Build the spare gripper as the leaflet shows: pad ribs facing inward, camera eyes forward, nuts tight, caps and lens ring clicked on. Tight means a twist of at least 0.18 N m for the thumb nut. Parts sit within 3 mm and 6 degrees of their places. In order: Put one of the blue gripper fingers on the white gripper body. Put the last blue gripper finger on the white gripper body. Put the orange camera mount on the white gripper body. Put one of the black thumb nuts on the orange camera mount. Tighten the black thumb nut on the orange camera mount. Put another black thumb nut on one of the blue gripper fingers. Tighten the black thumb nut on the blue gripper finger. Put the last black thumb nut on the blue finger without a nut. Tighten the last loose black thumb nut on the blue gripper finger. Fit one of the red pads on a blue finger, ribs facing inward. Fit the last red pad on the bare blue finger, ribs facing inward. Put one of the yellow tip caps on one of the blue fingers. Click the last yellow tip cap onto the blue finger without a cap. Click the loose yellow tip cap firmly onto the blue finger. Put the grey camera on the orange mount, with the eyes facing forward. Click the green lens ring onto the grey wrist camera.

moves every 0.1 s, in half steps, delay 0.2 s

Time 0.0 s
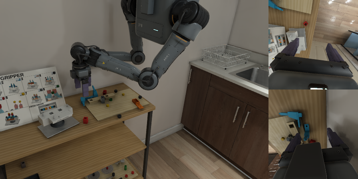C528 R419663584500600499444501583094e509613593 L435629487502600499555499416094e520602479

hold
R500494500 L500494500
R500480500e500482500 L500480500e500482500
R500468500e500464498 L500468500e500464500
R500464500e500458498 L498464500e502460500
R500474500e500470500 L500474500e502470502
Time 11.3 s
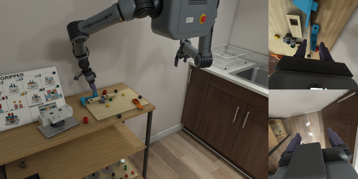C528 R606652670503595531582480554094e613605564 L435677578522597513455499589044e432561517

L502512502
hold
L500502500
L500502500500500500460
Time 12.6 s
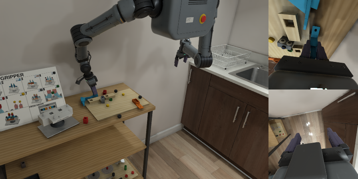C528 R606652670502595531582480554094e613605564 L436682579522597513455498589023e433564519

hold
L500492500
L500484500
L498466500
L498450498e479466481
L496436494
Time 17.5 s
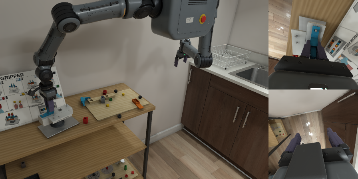C528 R606653670502595531582480554094e613606564 L390662491499600500429499571023e431534469

L500500500
hold
L500496500
L500494500
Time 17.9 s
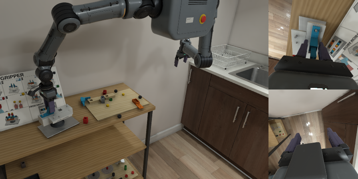C528 R606652670502595531582480554094e613606564 L390662491498600500430499571038e431534469

L498482500
L498466500
L498450500
L500436500
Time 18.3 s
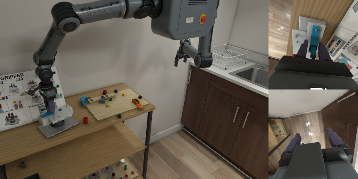C528 R606652670503595531582480554094e613606564 L390659491498600500430499571038e432532467

L502430502502502500500
L504432508504508502500
Re498500500 L511448520508520506492e523470465
L521468533514536509500
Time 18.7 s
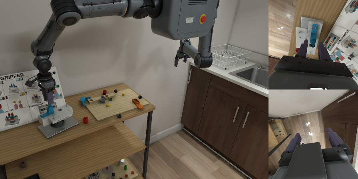C528 R606653670502595531582480554094e613606564 L390643491497600502432497573038e436523460

L532492547523552515500
L538512557527564521500
L542526562529570527500
L542534562529570533500
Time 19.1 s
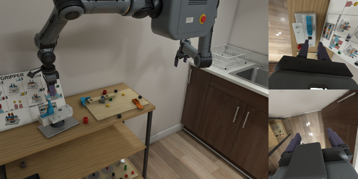C528 R606653670502595531582480554094e613606564 L395640499491598516458481589030e440518453

L544542562528570539500
L547548564526568545500
L545554564524564549500
L545562564520560551500
